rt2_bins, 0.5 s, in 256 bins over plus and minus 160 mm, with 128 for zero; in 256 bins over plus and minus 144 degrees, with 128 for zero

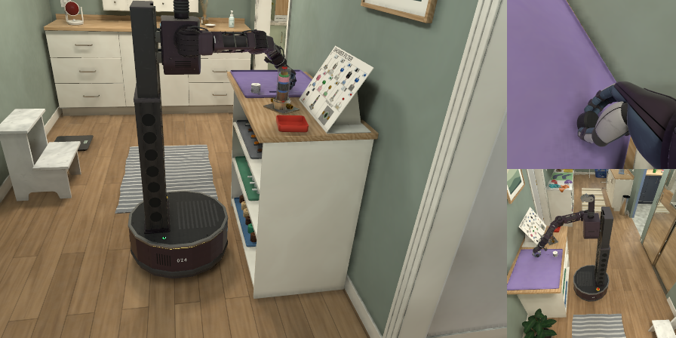R 593 169 888, 3 -11 -99, 95 30 0, 24, tips 12 21 104, 20 56 105, 5 60 106, -8 36 47, -19 35 43. Base. Camera -31 -1793 1463, 20 86 -46, 98 -21 5

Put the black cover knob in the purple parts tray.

0 128 127 125 128 128 129 140 128 113 130 129 136 129 128 140 131 128 128 128 127 128 128 128 128 128
